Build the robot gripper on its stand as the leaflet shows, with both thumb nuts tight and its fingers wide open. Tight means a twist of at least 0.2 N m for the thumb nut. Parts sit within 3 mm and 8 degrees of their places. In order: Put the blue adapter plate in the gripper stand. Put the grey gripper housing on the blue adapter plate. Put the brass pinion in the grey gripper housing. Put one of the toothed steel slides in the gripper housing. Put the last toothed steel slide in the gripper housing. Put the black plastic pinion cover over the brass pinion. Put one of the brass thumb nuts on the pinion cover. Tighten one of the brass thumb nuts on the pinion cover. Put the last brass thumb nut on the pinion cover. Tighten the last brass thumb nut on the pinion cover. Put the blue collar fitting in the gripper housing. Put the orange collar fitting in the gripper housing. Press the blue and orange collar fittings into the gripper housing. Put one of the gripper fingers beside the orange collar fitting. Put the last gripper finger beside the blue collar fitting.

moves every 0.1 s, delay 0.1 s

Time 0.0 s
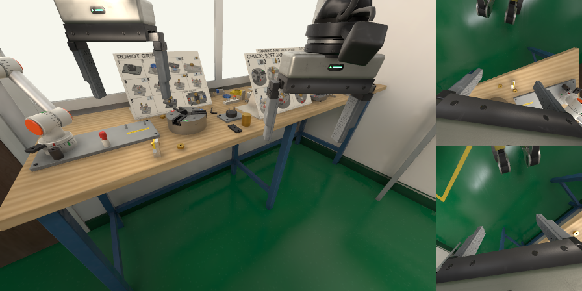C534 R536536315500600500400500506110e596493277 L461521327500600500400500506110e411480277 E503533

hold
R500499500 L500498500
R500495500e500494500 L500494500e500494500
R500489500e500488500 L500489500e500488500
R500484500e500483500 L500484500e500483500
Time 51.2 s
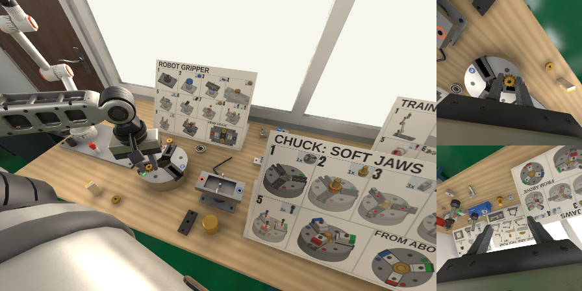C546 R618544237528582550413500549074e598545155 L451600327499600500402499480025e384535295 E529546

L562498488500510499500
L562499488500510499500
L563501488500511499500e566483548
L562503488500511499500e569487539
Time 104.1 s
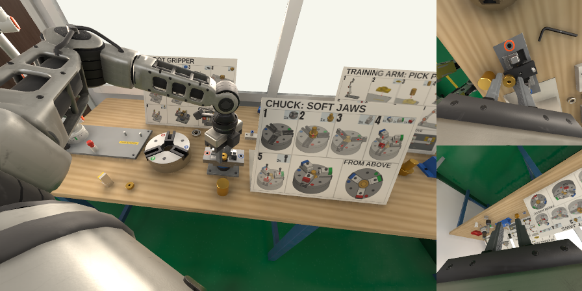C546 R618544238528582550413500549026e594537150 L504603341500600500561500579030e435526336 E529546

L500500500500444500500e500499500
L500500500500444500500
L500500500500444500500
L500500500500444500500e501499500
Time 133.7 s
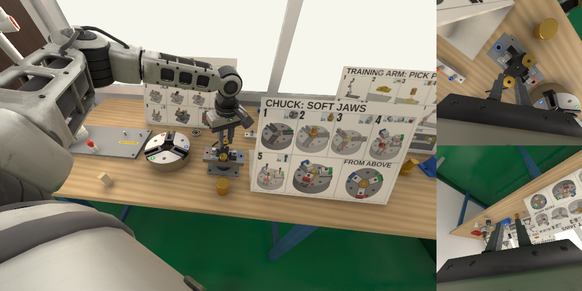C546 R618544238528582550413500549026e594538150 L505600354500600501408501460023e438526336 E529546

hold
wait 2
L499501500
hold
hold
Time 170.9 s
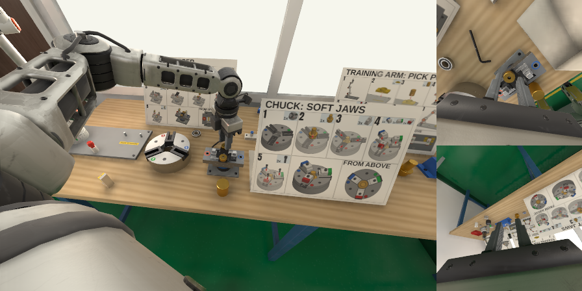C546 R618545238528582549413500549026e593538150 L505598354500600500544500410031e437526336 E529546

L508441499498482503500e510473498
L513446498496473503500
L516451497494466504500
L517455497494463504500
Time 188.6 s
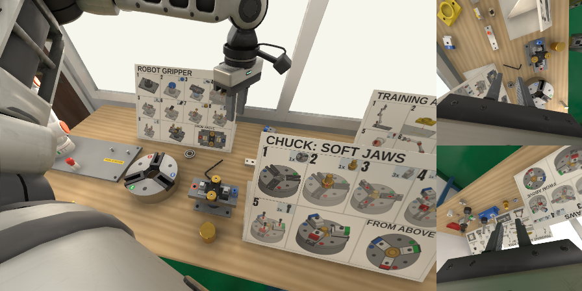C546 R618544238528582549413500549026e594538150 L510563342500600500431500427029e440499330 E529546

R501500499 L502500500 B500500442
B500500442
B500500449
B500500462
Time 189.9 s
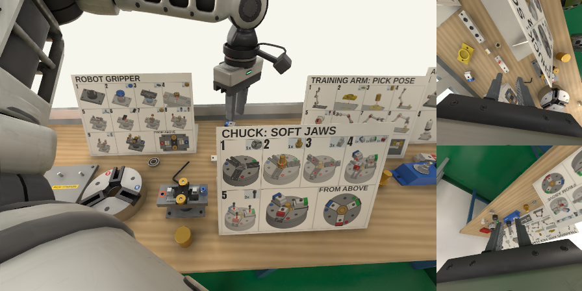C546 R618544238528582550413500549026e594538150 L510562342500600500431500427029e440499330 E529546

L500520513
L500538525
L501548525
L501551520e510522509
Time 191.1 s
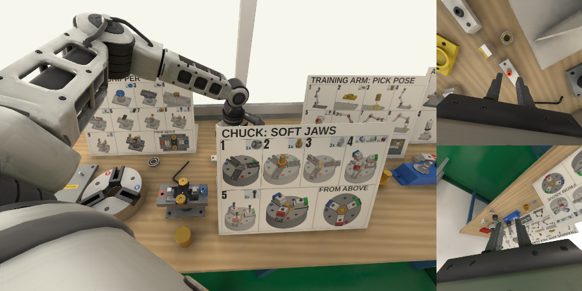C546 R618544238528582550413500549026e594538150 L510609356500600500431500428029e449522337 E529546

L500507500
L500514500
L500516500
L500515500e506506501
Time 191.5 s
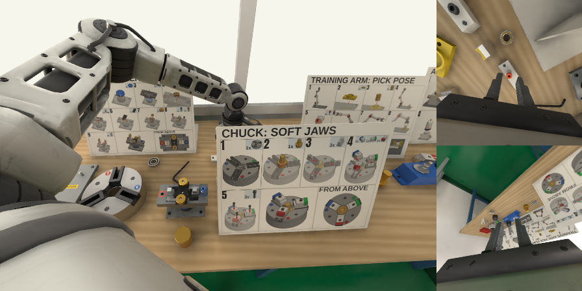C546 R618544238528582550413500549026e594538150 L510613356500600500431500427029e449524337 E529546

L500515500e504504500
L500514500
L500509499
hold
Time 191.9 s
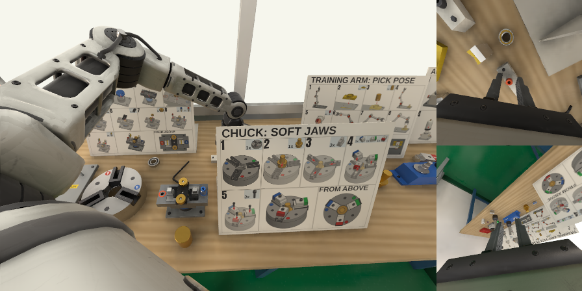C546 R618544238528582550413500549026e594538150 L510619356500600500431500428029e451527337 E529546

L500500500
hold
L500500500500500500470
hold
hold
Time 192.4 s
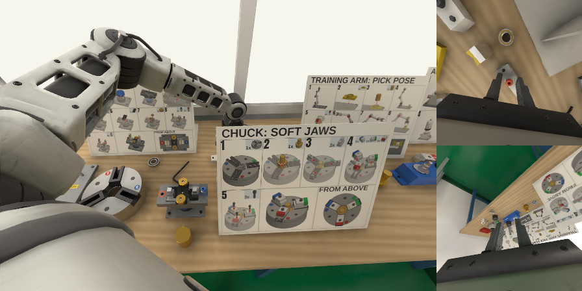C546 R618544238528582550413500549026e594538150 L510619356500600500431500428024e451527337 E529546

hold
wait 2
L500496500
L500492500
L500487500
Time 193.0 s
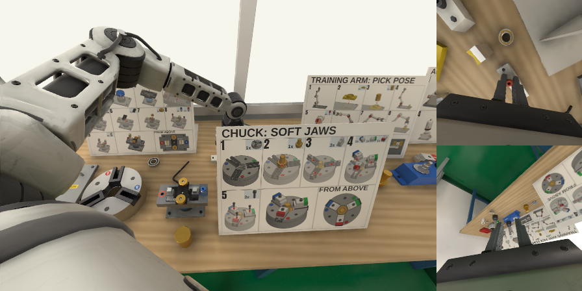C546 R618544238528582550413500549026e594538150 L510618356500600500431500427012e451527337 E529546

L497482501500499500500
L484470504500494500500
L468461506500489500500
L459458505500486500500e452484490
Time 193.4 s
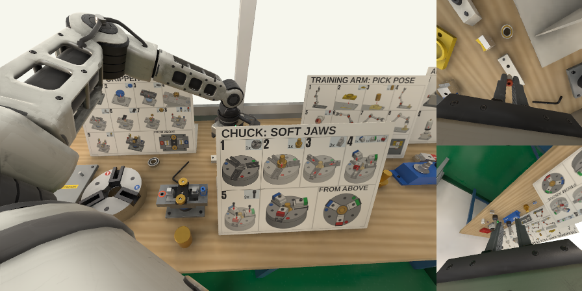C546 R618544238527582550413500549026e593538150 L505607357500600500436500423012e446522337 E529546

L457459500499484501500
L464459485499483501500
L472459470500482501500
L480460459500483501500
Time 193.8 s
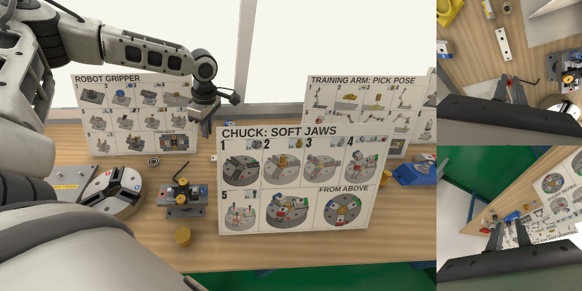C546 R618544238528582550413500549026e594538150 L489588353500600500457500410012e425515331 E529546

L486465457499485501500
L492480473499490501500
L498494491
hold
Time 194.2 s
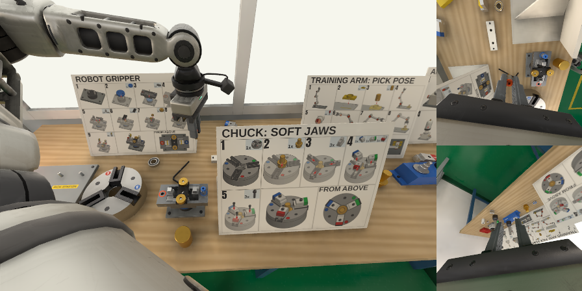C546 R618544238528582550413500549026e594538150 L483576339500600500474500403012e413512325 E529546

hold
B499500500
B490500500
B475500500
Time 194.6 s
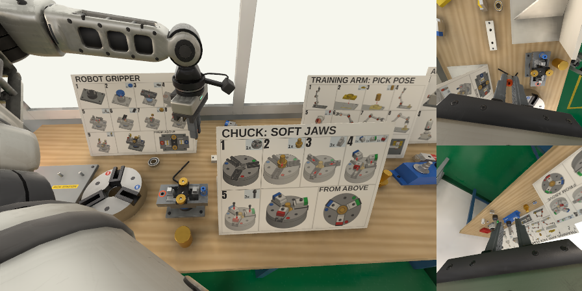C546 R618544238528582549413500549026e594538150 L483577339499600500474499403012e414511325 E529546

B461500500
L498498497 B454500500
B455500500
B465500500
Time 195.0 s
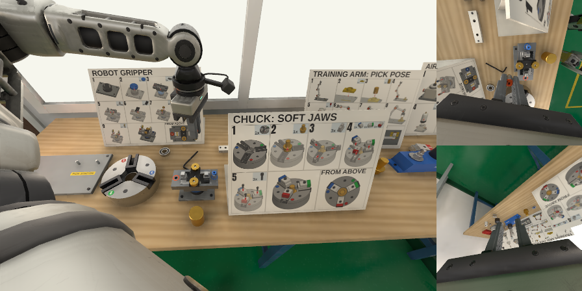C546 R618544238528582550413500549026e595538153 L483576340499600500474500403012e415511327 E529546

B481500500
hold
hold
hold
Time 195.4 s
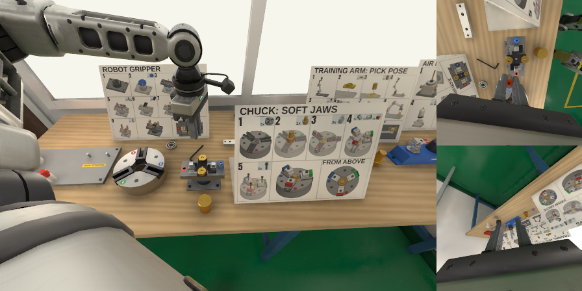C546 R618544237528582550413500549026e593538150 L483576339499600500474500403012e414511324 E529546

hold
hold
hold
L499503499
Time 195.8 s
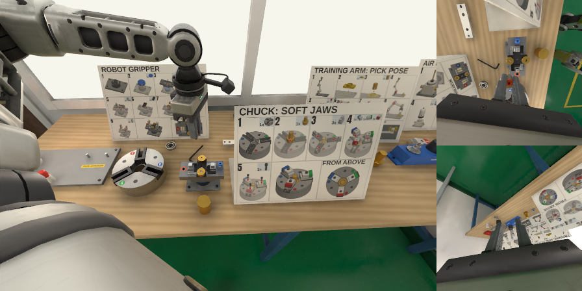C546 R618544238528582550413500549026e594538150 L483576339499600500474500403012e414511325 E529546

L491516494
L483531490
L479538487
L480538487
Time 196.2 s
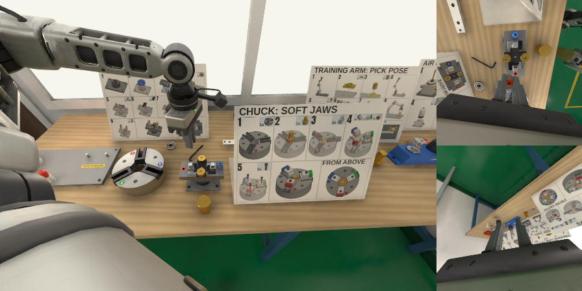C546 R618544238528582550413500549026e594538150 L478586336499600500474500403012e410515323 E529546

L484536489e485523493
L488532492e489521495
L493519496e495512497
hold
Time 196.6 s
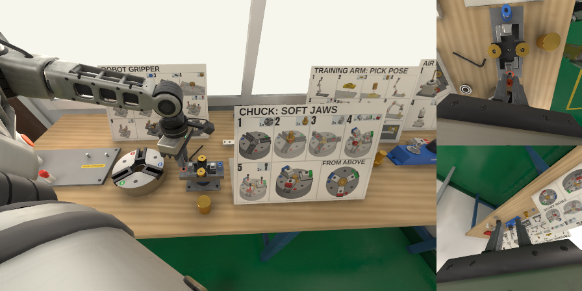C546 R618544238528582550413500549026e594538150 L472601332499600500474499403012e404525320 E529546

L500500500
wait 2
L500501500
L500502500
L500505500
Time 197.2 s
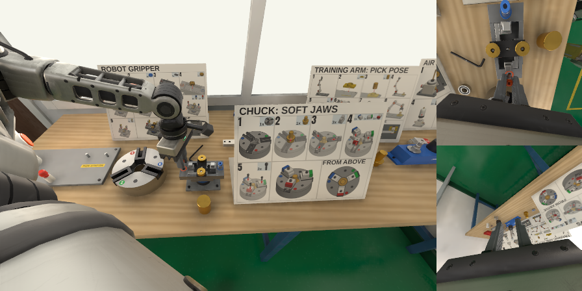C546 R618544238528582550413500549026e594538150 L471601332499600500474500403012e404525320 E529546

L500506500
L500504500
hold
hold
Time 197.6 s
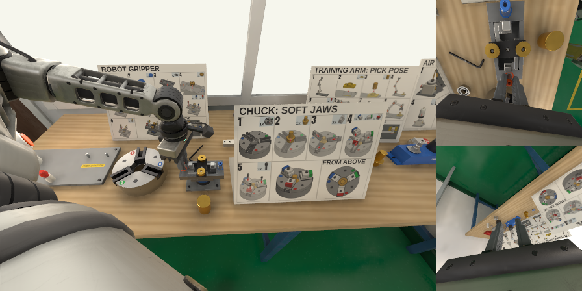C546 R618544238528582550413500549026e594538151 L471603332499600500474500403012e404526321 E529546

L499503500
hold
L499502500
L500499499
hold
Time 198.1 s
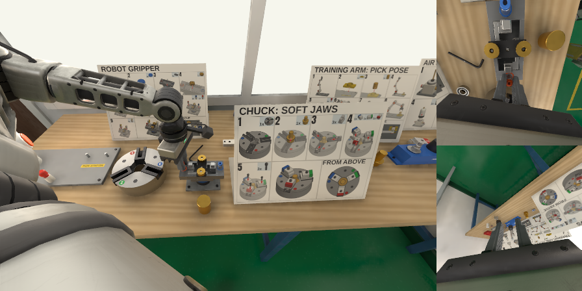C546 R618544238528582550413500549026e594538150 L471603332499600500474500403012e404526320 E529546

L501500500
hold
L501500501
L500500501
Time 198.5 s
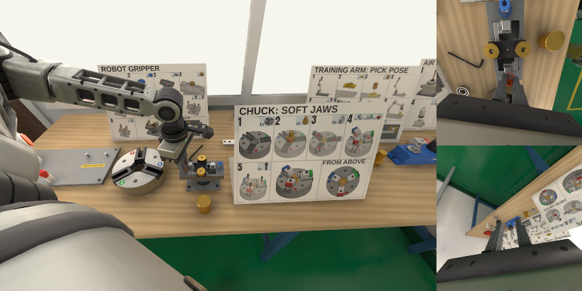C546 R618544238528582550413500549026e594538150 L471603332499600500474500403012e404526321 E529546

L500500500
hold
hold
L500503500
L500506500
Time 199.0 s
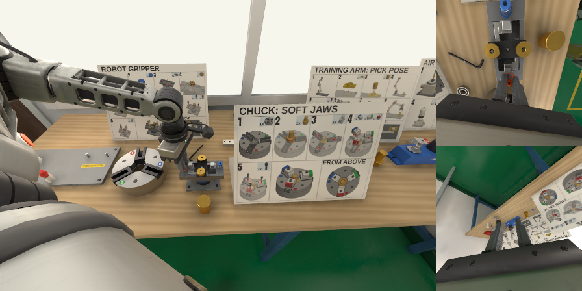C546 R618544238528582550413500549026e594538150 L471603332499600500474500403012e404526321 E529546

hold
hold
hold
L500501500500500500510
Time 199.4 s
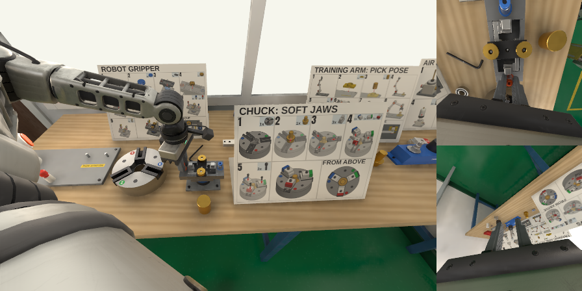C546 R618544238528582550413500549026e594538150 L471605332499600500474500403012e404526321 E529546

hold
L499500500
hold
hold
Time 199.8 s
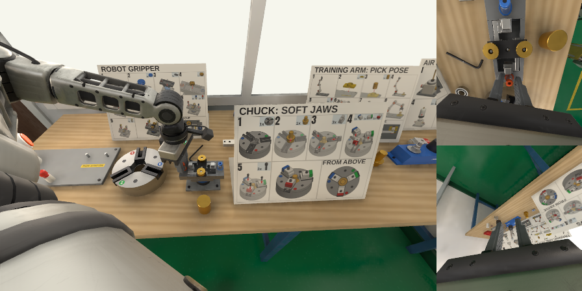C546 R618544238528582550413500549026e594538150 L471605332499600500474499403022e404526321 E529546

hold
L501499500
L500496500
L500491500500501500500
L502476500500504500500
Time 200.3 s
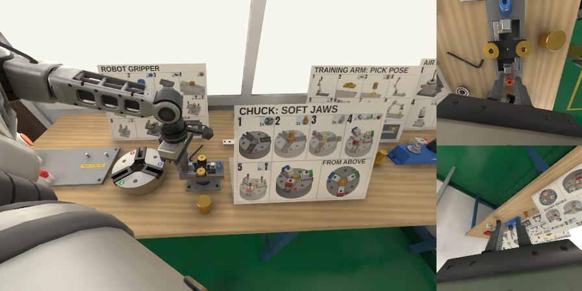C546 R618544238528582550413500549026e594538150 L471603332499600500474500403022e404526321 E529546

L504463500500510500500
L508471501500521500500
L512487500500530500500
L514496501499534500500e514492510
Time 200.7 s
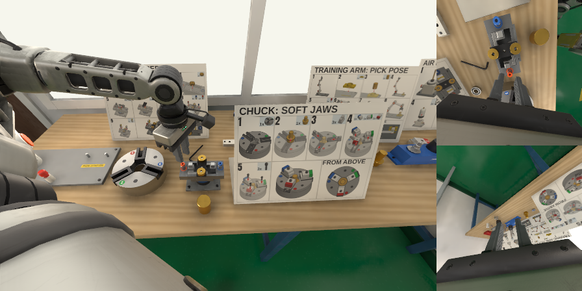C546 R618544238528582550413500549026e594538151 L474591332500600500452500412022e404523320 E529546

L514499501499535500500
L514500500500535500500
L513502500500535500500
L513503501500535500500
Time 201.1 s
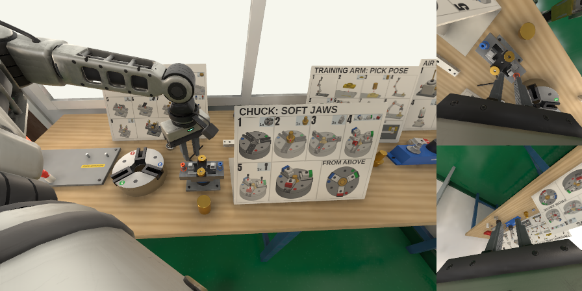C546 R618544238528582550413500549026e594538150 L480591332499600500414499449022e410521324 E529546

L513504500500533500500e514497508
L511512500500527500500e514499508
L508519500500519499500e510504506
L504515500500510499500
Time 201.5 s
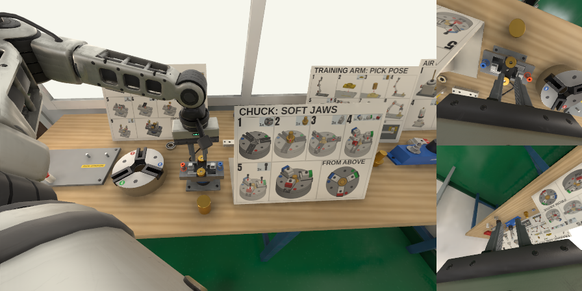C546 R618544238528582550413500549026e594538150 L485595332499600500400499493022e416521328 E529546

hold
hold
L499500500500500500500
hold
L500500500
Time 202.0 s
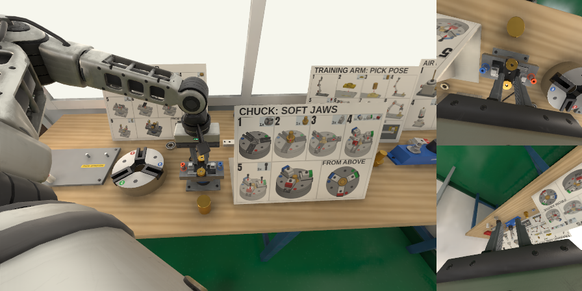C546 R618544238528582550413500549026e594538150 L486598332500600500400500498022e417522329 E529546

hold
hold
hold
L501499500
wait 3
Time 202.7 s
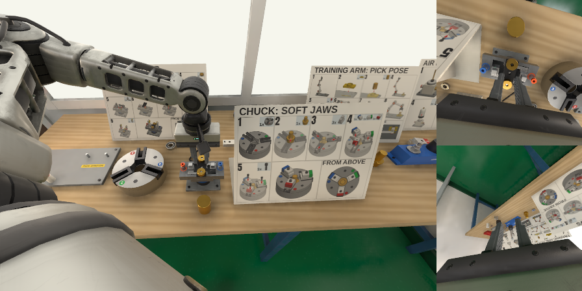C546 R618544238528582550413500549026e594538150 L486597332500600500400500498022e417522329 E529546

L500500500500500500540
L500500500500500500540
L500500500500500500540
L500500500500500500540
L500500500500500500540
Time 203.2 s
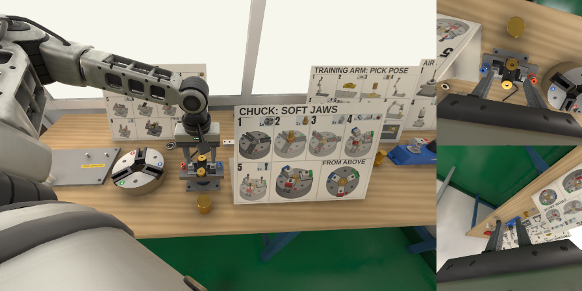C546 R618544238528582550413500549026e594538150 L486597332500600500400500498077e417522329 E529546

L500500500500500500516
hold
L500501500
L500505500
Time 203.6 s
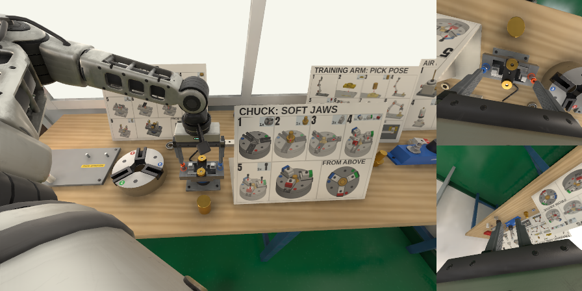C546 R618544238528582550413500549026e594538150 L486597332500600500400500498108e417522329 E529546

L500509500
L500509500
L500507500
L500504500
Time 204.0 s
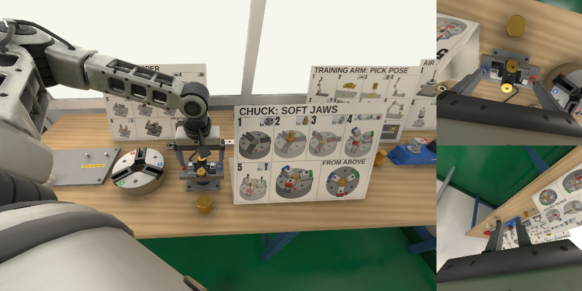C546 R618544238528582550413500549026e594538150 L486601332500600500400500498108e418523329 E529546

hold
hold
L499508500
L499512500
L499515500
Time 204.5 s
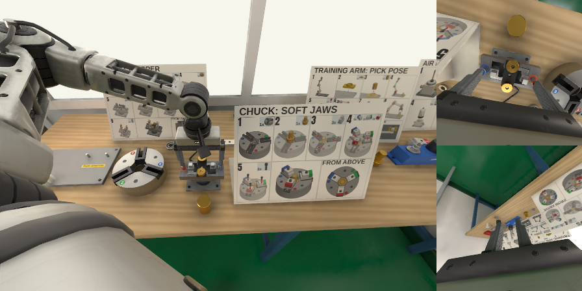C546 R618544238528582550413500549026e594538151 L486601333500600501400500498108e418523330 E529546

L499518500
L499519500
L499517500
L499511500
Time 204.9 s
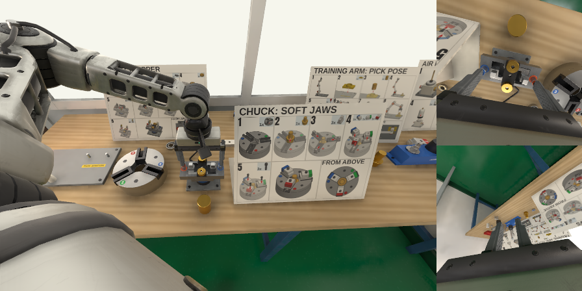C546 R618544238528582550413500549026e594538151 L486601333500600501400500498108e418523330 E529546

L499505500
L499504500
hold
L500504500
hold
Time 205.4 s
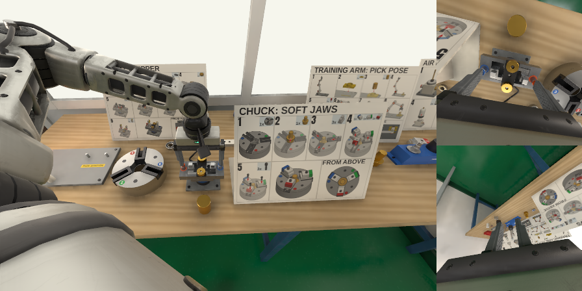C546 R618544238528582550413500549026e594538151 L486601333500600500400500498108e418523329 E529546

L500502500500500500460
L500496500500500501460
L500488503499498500460
L497476520496490499465
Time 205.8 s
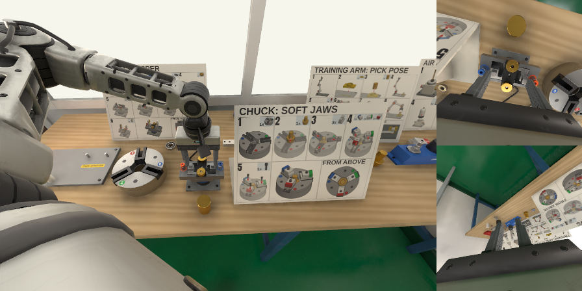C546 R618544238528582550413500549026e594538150 L486599333499600500400499498066e418523329 E529546

L492470539493480498500
L490471550490474498500e496492497
L493476554489472497500e507493503
L512483551490470496500e523496511
